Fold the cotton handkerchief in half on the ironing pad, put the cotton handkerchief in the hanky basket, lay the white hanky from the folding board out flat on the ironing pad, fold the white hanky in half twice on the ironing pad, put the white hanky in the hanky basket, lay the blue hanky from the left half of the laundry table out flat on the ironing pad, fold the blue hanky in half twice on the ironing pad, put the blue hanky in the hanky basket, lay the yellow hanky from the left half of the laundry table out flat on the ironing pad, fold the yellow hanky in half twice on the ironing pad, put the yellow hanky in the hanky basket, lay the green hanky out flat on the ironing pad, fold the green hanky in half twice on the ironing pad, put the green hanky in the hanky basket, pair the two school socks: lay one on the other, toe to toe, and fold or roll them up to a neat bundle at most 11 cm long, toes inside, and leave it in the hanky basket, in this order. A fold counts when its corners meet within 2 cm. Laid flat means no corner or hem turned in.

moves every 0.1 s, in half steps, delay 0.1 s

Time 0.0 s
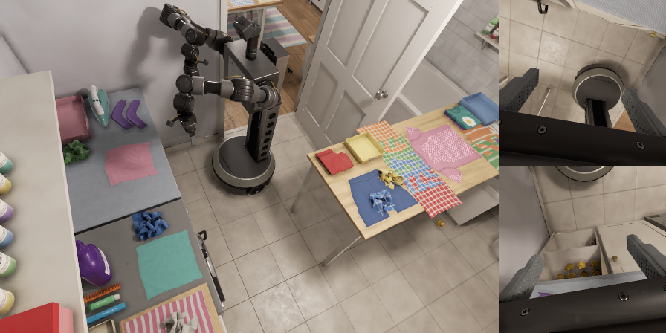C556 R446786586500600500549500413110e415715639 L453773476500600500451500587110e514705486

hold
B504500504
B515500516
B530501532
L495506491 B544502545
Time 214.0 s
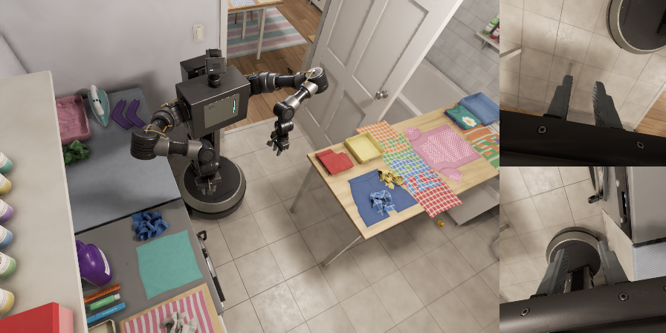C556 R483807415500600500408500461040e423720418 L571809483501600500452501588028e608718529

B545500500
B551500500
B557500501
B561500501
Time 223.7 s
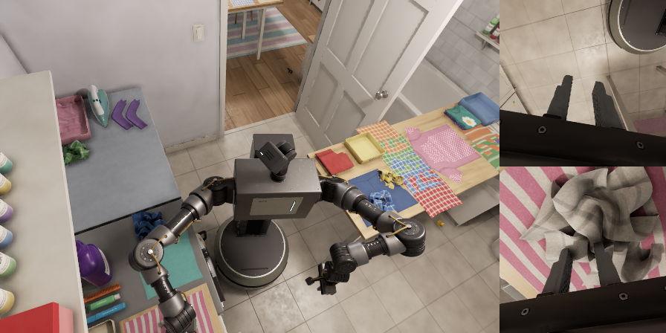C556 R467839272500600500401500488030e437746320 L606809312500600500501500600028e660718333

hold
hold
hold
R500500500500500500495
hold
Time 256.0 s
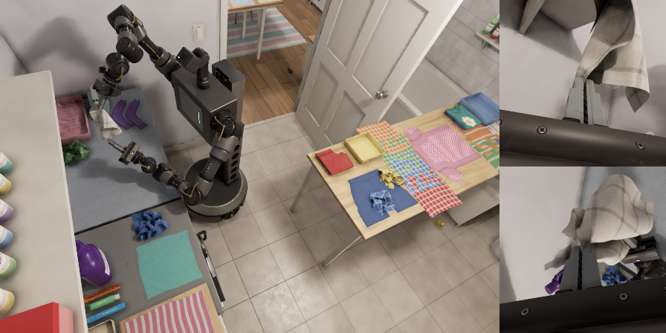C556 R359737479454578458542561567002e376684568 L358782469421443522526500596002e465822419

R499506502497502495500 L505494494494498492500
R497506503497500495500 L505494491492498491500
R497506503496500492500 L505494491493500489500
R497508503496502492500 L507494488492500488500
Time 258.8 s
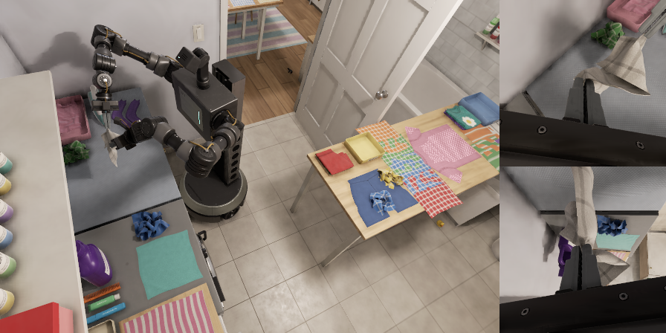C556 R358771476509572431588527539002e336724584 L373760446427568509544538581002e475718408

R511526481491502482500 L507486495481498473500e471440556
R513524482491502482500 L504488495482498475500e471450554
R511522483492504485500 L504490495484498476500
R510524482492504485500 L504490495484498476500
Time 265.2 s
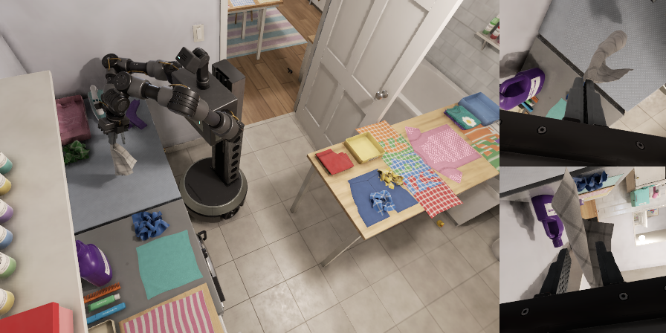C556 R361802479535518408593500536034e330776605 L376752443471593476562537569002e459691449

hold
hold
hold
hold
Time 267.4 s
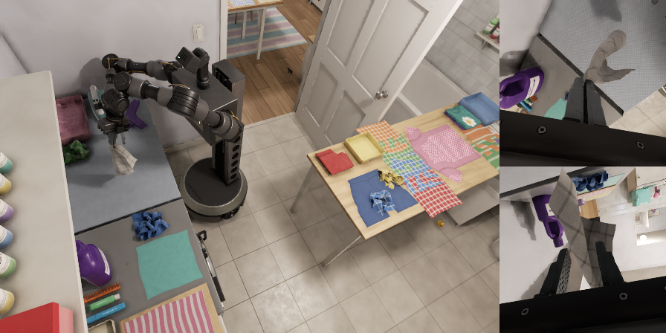C556 R361802479534518408594500535034e330776604 L376753443471593476560537571002e458691449

R504502495 L494502498505486504500
R504502495499504502500 L494504498505482504500
R504504493499506502500 L494504498506480505500
R505504491500506500500 L493504496508478506500e495502503
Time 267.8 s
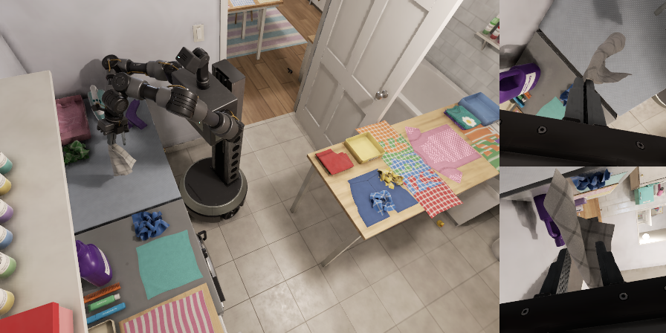C556 R362803478532517407595500532034e330778604 L375753442471593476551536578002e457692449

R505506491498506499500 L491504495508476506500e496498507
R506506492498506499500 L491506495508476506500e492500506
R506506492498508499500 L490506497508474506500
R505504491500508500500 L490506497509474508500
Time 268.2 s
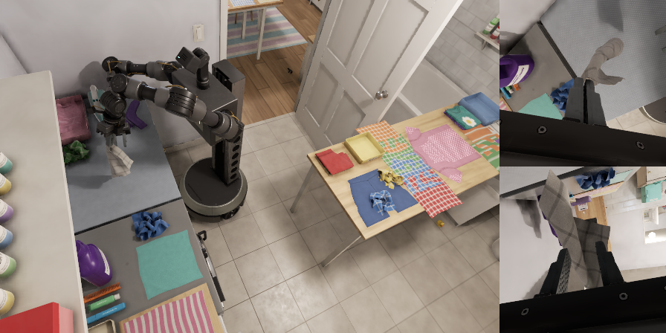C556 R363804476528516405596500528034e330780602 L373754442471593476536534587002e456692449

R505506491500508500500 L490504497509474508500
R505506491497506500500 L491504495508474506500
R505506491497506500500 L491504495508474506500
R504504493500506500500 L491506498508476506500
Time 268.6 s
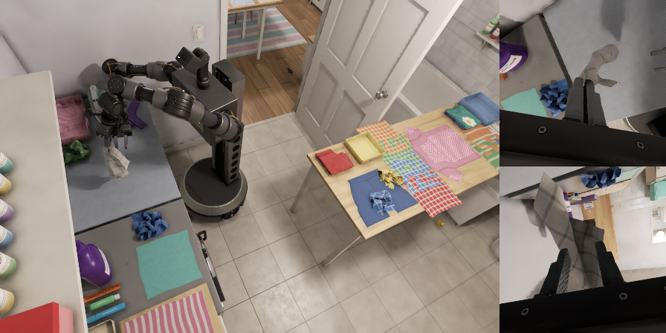C556 R364805474523515404597500523034e330782600 L371755441471593476518530594002e453694449

R505504494500506500500e499502489 L491506498506480505500e495502503
R506502492498506499500 L493504496506482505500e498498509
R505502494 L495500496505484504500e498498509
R503502497500504500500 L497502497505488504500
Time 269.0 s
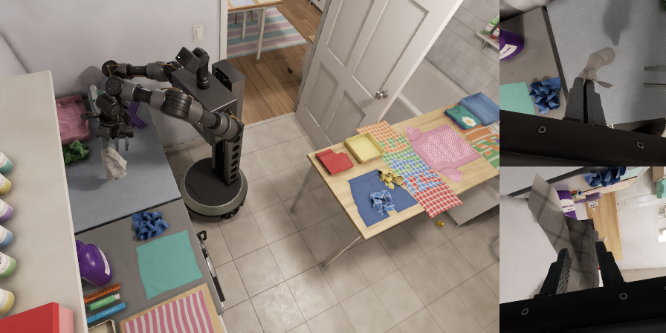C556 R365806473519514403598500519034e329783598 L369756440471593476502525597002e452695449

R500502497 L496502499502490504500
L498502499503492503500
R503500497 L500500500502494501500
L500500500
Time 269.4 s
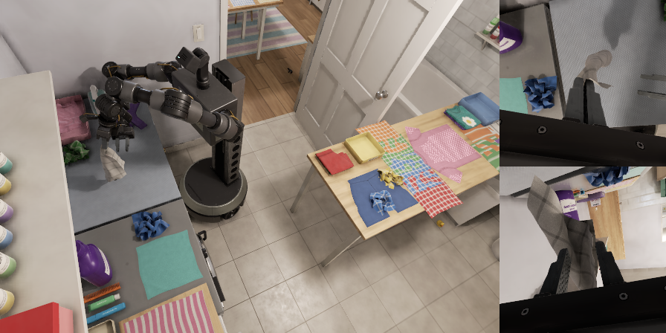C556 R365806472517514403599500517034e330784597 L368757440471593476494523597002e451696449

hold
hold
hold
hold
R505500491500502500500
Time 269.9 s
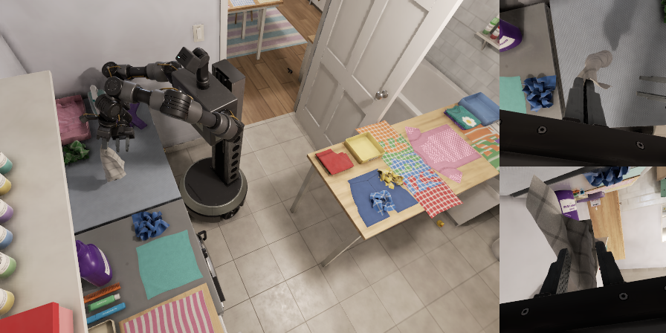C556 R365806472517514403598500517034e329784597 L368757440471593476492523597002e451696449

R510498482500504500500
R514498470500506500500
R517498464500506500500
R519500461500506500500
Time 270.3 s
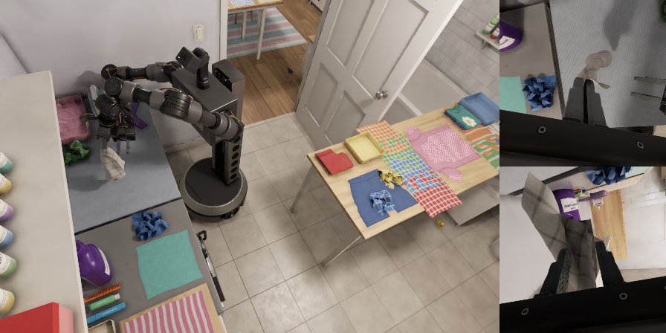C556 R368806466514514402599500514034e329786590 L368757440471593476492523597002e451696449

R521498463500506500500
R519500461500506500500e501508452
R515500460e503504450
R509502461e503504459 L500500500
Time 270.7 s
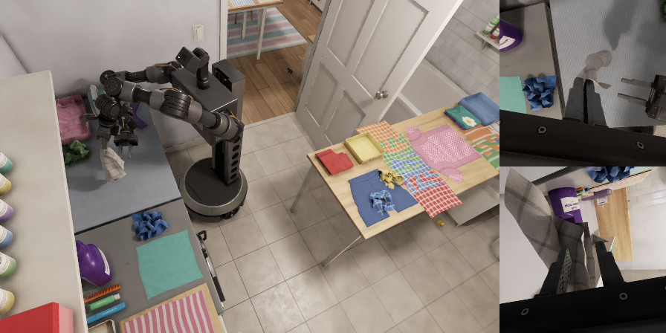C556 R372806458510514402599500510034e330788580 L368757440471593476492523597002e451696449

R506504465e505506463
R503504474e503504474
R501502483e503502481
Re502502491
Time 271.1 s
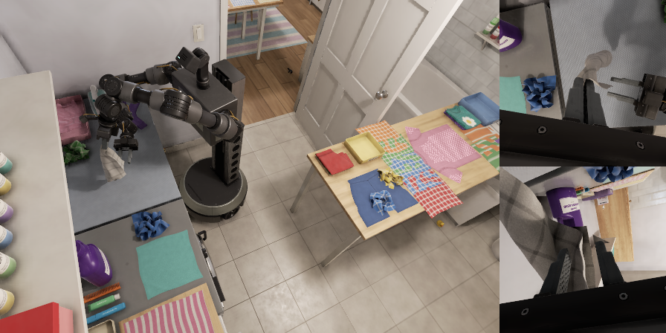C556 R372807452510514402599500510034e330789574 L368757440471593476492523597002e451696449

R501500498
hold
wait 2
R501500498500500500495
hold
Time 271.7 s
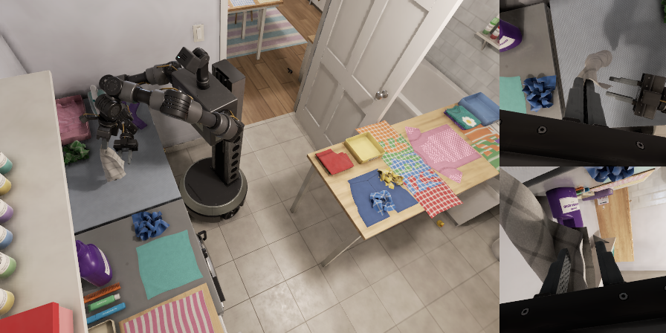C556 R372807452510514402599500510034e330789574 L368757440471593476492523597002e451696449

R500500497500500500495
R500500500500500500495
R500500500
hold
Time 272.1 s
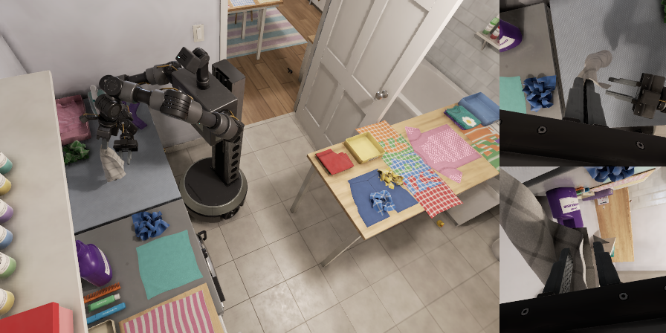C556 R372807452510514402599500510029e330789574 L368757440471593476492523597002e451696449

R500500500500500500497
hold
R500498500500500500495
hold
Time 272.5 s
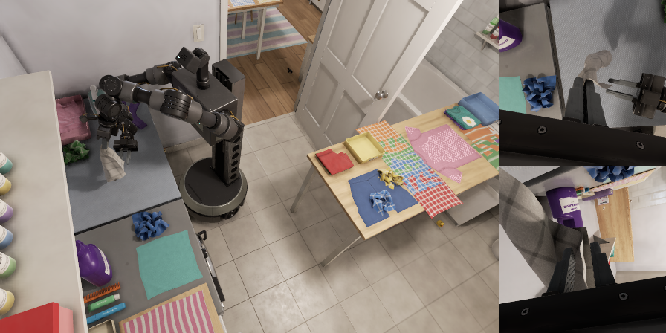C556 R372807452510514402599500510022e330789574 L368757440471593476492523597002e451696449

R500500500500500500495
hold
hold
hold
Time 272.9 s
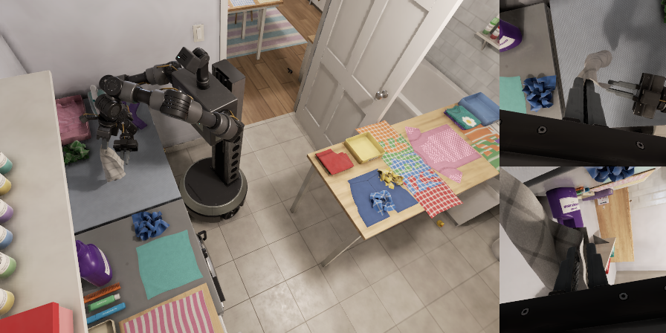C556 R372807452510514402599500510012e330789574 L368757440471593476492523597002e451696449

R502498501500500500496
hold
R500500500499500502497
hold
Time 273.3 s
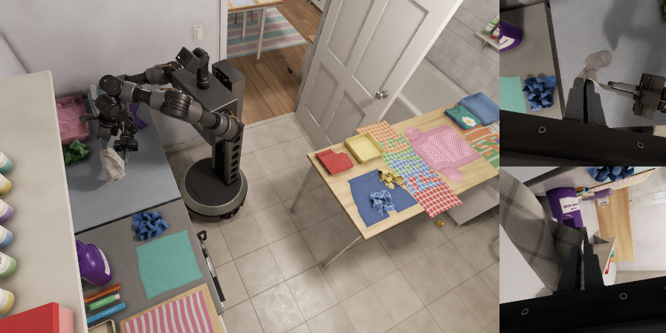C556 R372807452510514402599500510002e330789574 L368757440471593476492523597002e451696449

R501500498
hold
hold
hold
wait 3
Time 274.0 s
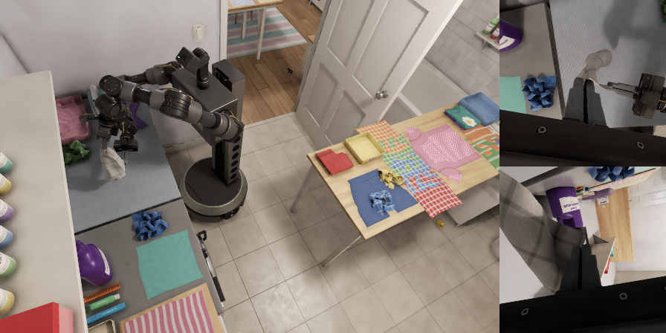C556 R372807452510514401599500510002e331790574 L368757440471593476492523597002e451696449

hold
hold
hold
R499500502
R499498502503502500500 L498500499
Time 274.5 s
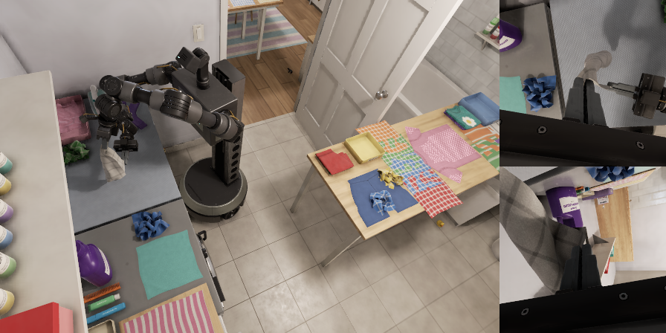C556 R372807452510514401599500510002e331790574 L368757440471593476492523597002e451696449

R499498502 L498500499500502500500
R497498500502500501500
R494498500503500503500 L498502499500504500500
R493496502506502502500 L494502498497504500500
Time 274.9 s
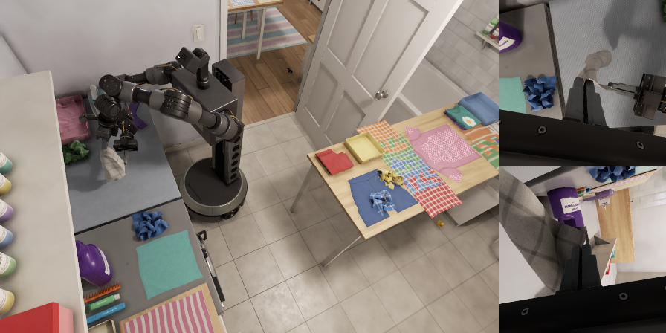C556 R372807452509515402600500510002e330789574 L368757439471593476493523597002e451696449

R491494505507502504500 L493504496496508499500
R485492506510502506500 L491506495496510499500
R481490507515502507500e490442499 L489506491496514499500
R479488509516502509500 L488508490494516500500
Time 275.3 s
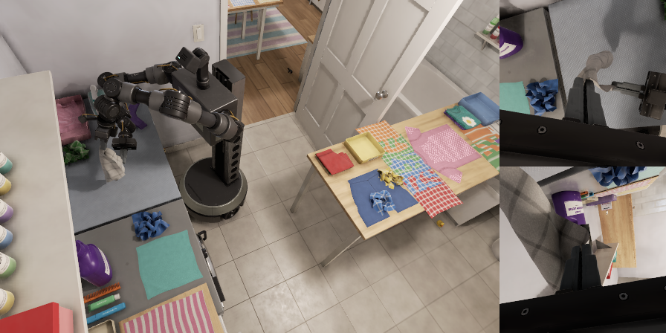C556 R369805453508522403600503508002e329780574 L366758439470592476500525597002e450697449

R477486509518504510500 L486510488494518500500
R474484509522504511500 L483510489493520499500
R470482511524504512500 L479510488493522499500
R467482514525504513500 L479512488491524498500
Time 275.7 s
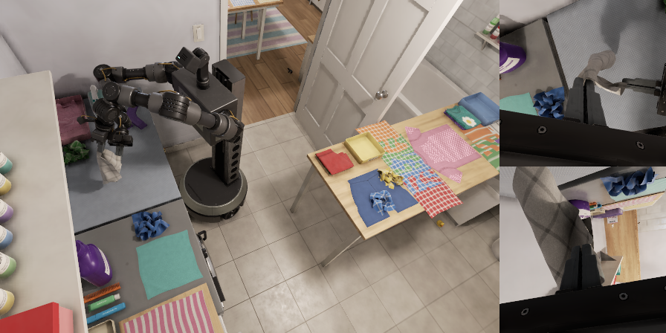C556 R365803455504533406599508507002e328770574 L363760437467591476511529595002e449698448

R464480514527506515500 L478512486490526499500
R463478516530506514500 L476512485490528499500e492506501
R459476518531506516500 L474514484490528499500e492506501
R456476518533506517500 L474516484490530499500
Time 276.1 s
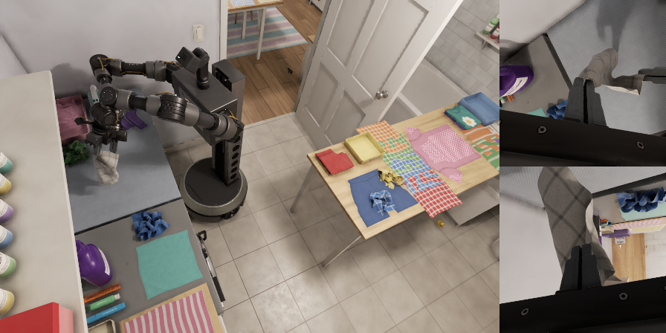C556 R358799458497550413598517506002e329753572 L358762434464590476528535589002e447700448

R455472520534506518500e528406476 L472516484488532498500
R454472521536508520500 L470516483488534498500
R452470523536508520500 L470516483488534498500
R455472522534508518500 L473516482487532500500e484524484
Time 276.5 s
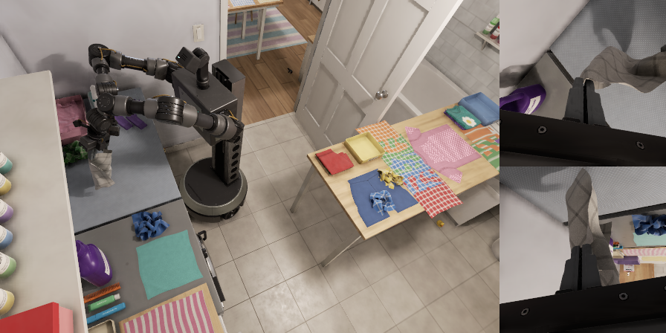C556 R348793462486568428596527507002e334735568 L352766431460589478548540578002e444702447

R454472521534506518500 L472516484487532500500e484526484
R455472520534506518500 L472516484488532498500e484526484
R458474519533506517500 L474516484490530499500e482524487
R460474519531506516500 L476514485490528499500e485524490
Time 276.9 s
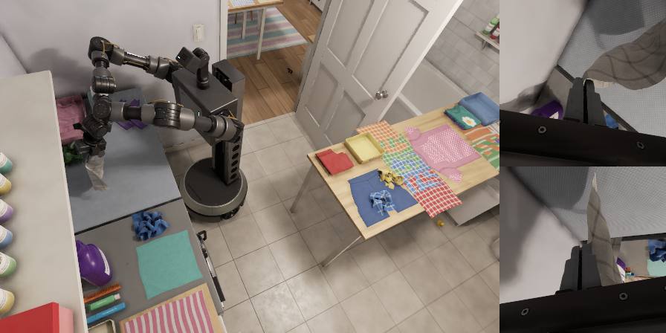C556 R339788467474580447592537510002e341722562 L346769427456588480565546561002e441707445

R463476519528506516500 L478514486490526499500e485524493
R467474517525506513500 L479512488491526498500e484524491
R469478515524504512500e541462467 L481512489493524499500
R470478514521504512500e545460468 L482510490493520499500
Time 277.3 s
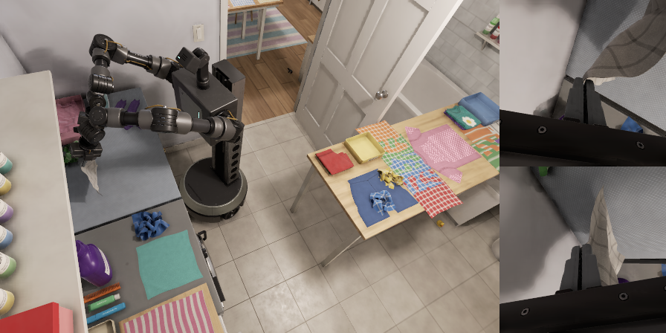C556 R331782471463586465589544515002e348714555 L342772424454587483576549544002e438712443

R473480514519504511500e540468471 L484510491493518499500
R478482513518504510500 L486506491493516499500
R481486510515502510500 L487506494494516500500e488518495
R482488509512502507500 L490506494496512499500
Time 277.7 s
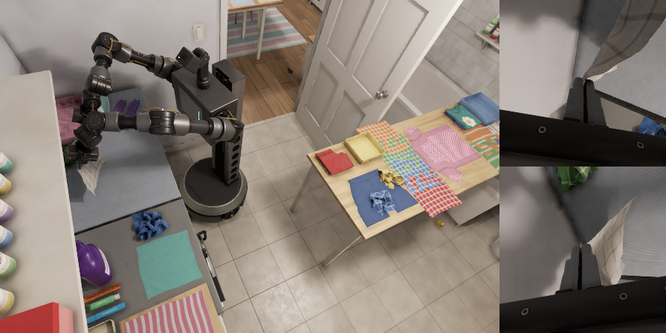C556 R325778474456587480586548519002e357707547 L338774422452587486582550529002e435716443

R485490506509502505500 L494506495497508500500
R491492505507502504500e520488485 L494504498497506500500
R496494505505502504500e520486488 L496502499498506499500
R496494505505502504500e516488493
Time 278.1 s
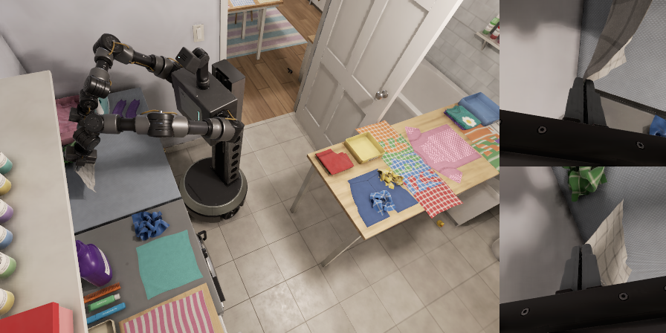C556 R322776475453587485584549521002e359706545 L336776421451586487583550524002e434718442

Re509494495 L498500499500502500500
hold
L501500498
hold
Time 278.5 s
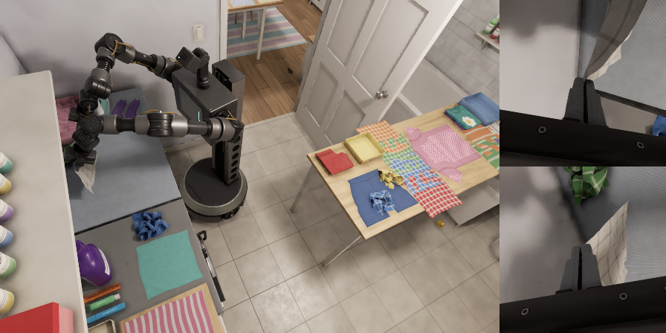C556 R322776476451587488584550522002e362705544 L336776421452587488584550522002e433719443

hold
R500500500
hold
hold
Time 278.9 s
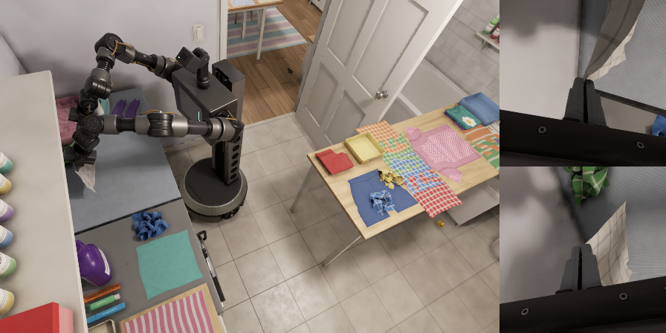C556 R322776476451587488584550522002e362705544 L336776421452587488584550522002e433719442

hold
hold
hold
hold
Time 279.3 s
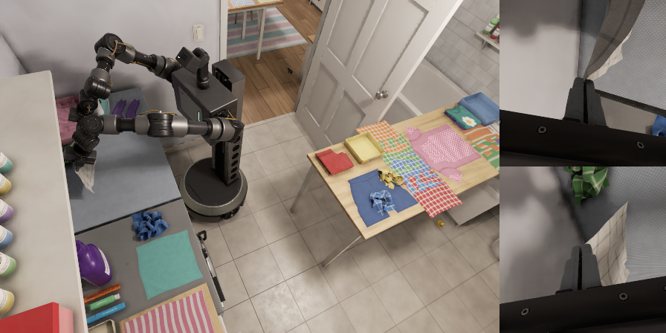C556 R322776476451587488584550522002e362705544 L336776421452587488584550522002e433718443

hold
hold
hold
hold
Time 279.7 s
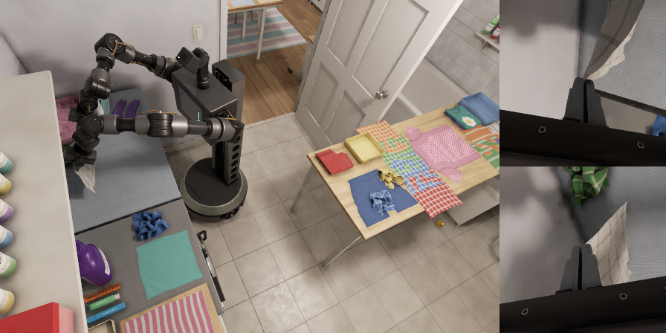C556 R322776476451587488584550522002e362705544 L336776421452587488584550522002e433718443

hold
hold
hold
hold
R500500500500498500500
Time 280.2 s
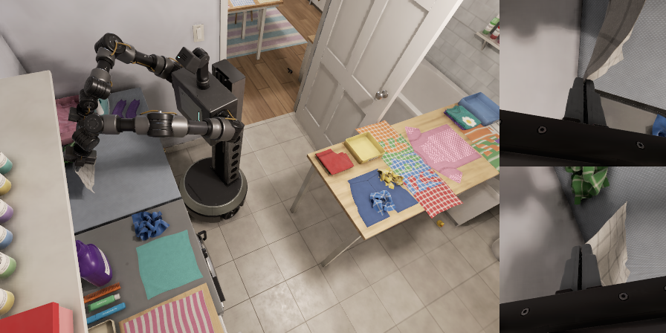C556 R322776476451587488584550522002e362705544 L336776421452587488584550522002e433718443

R498500499 L501500498
R497500495500496500500 L504502498499496502500
R495502491499492502500 L508504496499492502500
R490504487499488502500 L512504495499488502500
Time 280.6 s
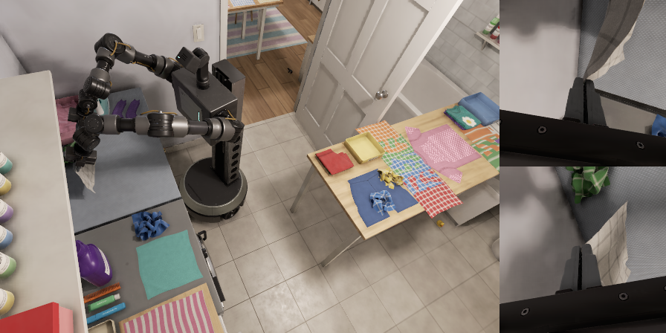C556 R321776475452587486583550524002e362705544 L336776421451586486583550523002e434718442

R486506483499484502500 L516504493499486502500
R484508479499482502500 L518506491499482502500
R482510475499480502500 L520508488500478500500
R482510472500478503500 L522510490500478500500
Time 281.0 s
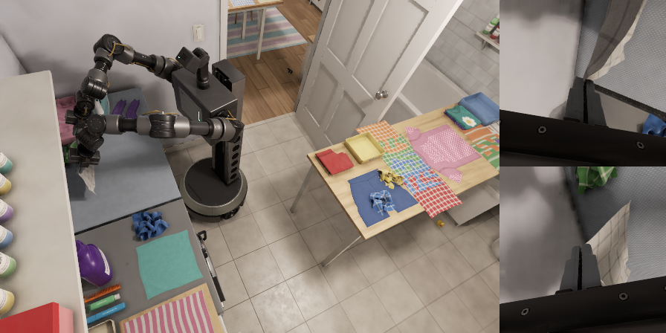C556 R318777471453586480580551532002e360707544 L340777419452586480579551532002e436717440

R481508473500478503500 L523510488499478502500
R484506476497480503500 L520508488499480502500
R487506481497482503500 L518506491499482502500
R490506484499486502500 L515504494499486502500
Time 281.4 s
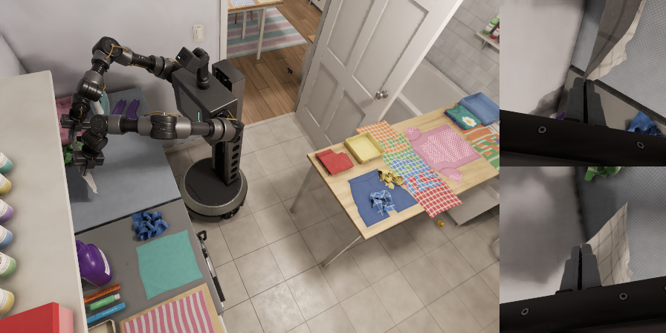C556 R314779465455585472572553544002e357710544 L344779416455585472573553544002e438716438

R492504488500490500500 L511504496500490500500
R495502493500494500500 L508502496500494500500
R500502497 L504504498
R506510502497498500500 L507510504
